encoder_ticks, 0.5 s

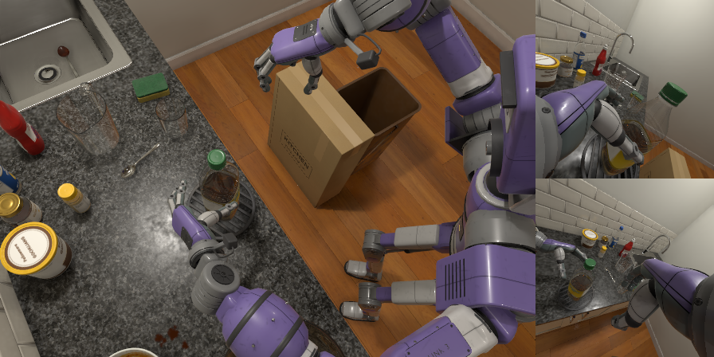R joints 149 28 -77 86 -93 98 -126, 524 -74 392, 0 0 -100, 100 7 0, 60, tips 15 9 124, 24 84 125, 6 84 125, -10 40 66. L joints -60 134 85 74 145 -37 12, 644 97 194, -15 -85 -50, -99 17 0, 96, tips 15 12 123, 21 -106 124, 4 -107 125, -12 -107 122. Torso joints 424. Camera 505 378 947, 3 -42 -91, -98 -20 6
3748,2372,1168,3021,987,3167,609,60,15,9,124,24,84,125,6,84,125,-10,40,66,1363,3569,3015,2895,3694,1632,2184,96,15,12,123,21,-106,124,4,-107,125,-12,-107,122,424

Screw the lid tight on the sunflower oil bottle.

3748,2372,1168,3024,987,3167,610,60,15,9,124,24,84,125,6,84,125,-10,40,66,1385,3558,3045,2782,3724,1500,2139,96,16,13,123,21,-105,125,4,-106,125,-12,-107,122,424
